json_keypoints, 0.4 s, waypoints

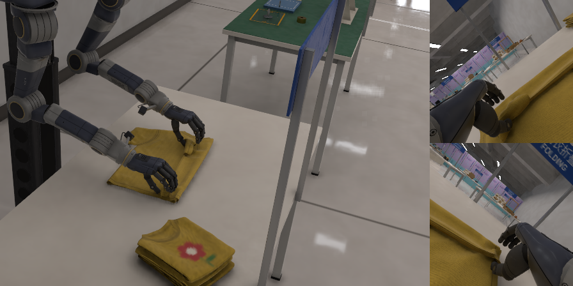R 509 -164 35, 51 6 -86, 85 12 52, 44, tips 15 17 124, 21 76 125, 4 77 126, -12 77 121, -28 79 109. L 454 134 40, 46 -1 -89, -89 -1 -46, 44, tips 15 -17 124, 21 -77 126, 4 -77 125, -13 -77 122, -28 -79 109. Base. Camera 1128 -1479 1051, -29 81 -50, 91 40 11
{"right": {"points": [447.5, -171.4, 138.1, 481.8, -167.5, 18.8, 536.3, -159.8, 52.1], "thumb": [15.3, 17.0, 124.3], "index": [21.2, 76.2, 125.4], "middle": [4.1, 76.6, 125.6], "ring": [-12.1, 76.7, 121.2], "little": [-27.9, 78.5, 109.2]}, "left": {"points": [398.2, 135.3, 146.1, 425.3, 133.7, 24.8, 482.4, 134.6, 54.7], "thumb": [15.3, -17.3, 124.3], "index": [21.1, -76.8, 125.6], "middle": [3.8, -76.6, 125.0], "ring": [-12.6, -77.0, 121.9], "little": [-27.7, -78.9, 109.5]}, "base": [0.0, 0.0, 0.000]}

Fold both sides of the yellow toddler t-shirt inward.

{"right": {"points": [464.2, -174.2, 196.6, 450.3, -177.2, 73.1, 513.6, -168.4, 82.7], "thumb": [15.3, 17.1, 124.3], "index": [21.1, 76.5, 125.5], "middle": [4.1, 76.8, 125.7], "ring": [-12.1, 76.8, 121.2], "little": [-27.9, 78.7, 109.2]}, "left": {"points": [433.5, 132.4, 194.8, 409.6, 129.9, 72.9, 473.8, 130.4, 77.3], "thumb": [15.2, -17.0, 124.2], "index": [21.1, -77.3, 125.3], "middle": [3.9, -76.4, 124.9], "ring": [-12.6, -76.7, 122.1], "little": [-27.5, -78.4, 109.4]}, "base": [0.1, 0.0, 0.000]}
